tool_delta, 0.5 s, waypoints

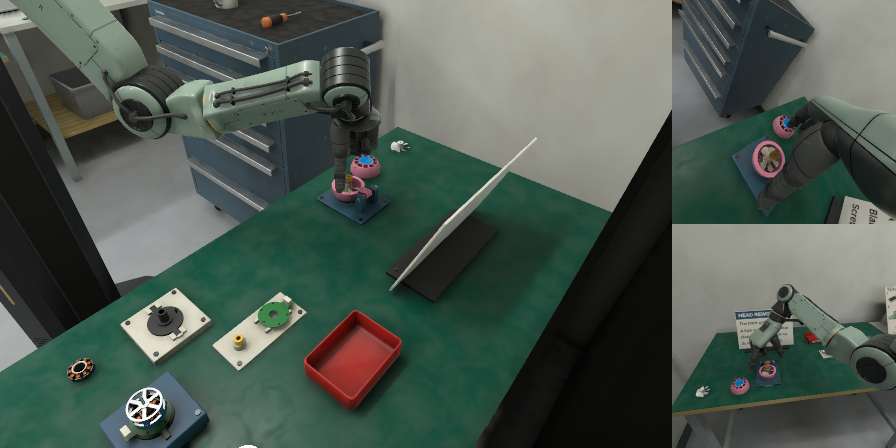R 30 481 733, 0 100 0, 26 0 96, 83, tips 19 -13 147, 20 125 148, 8 52 90, -13 49 80. Base. Camera 569, 0 66 75, 100 -1 0

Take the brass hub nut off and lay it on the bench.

R500498505500500549478t500514501i499481502m500500500r500500500 B500500500
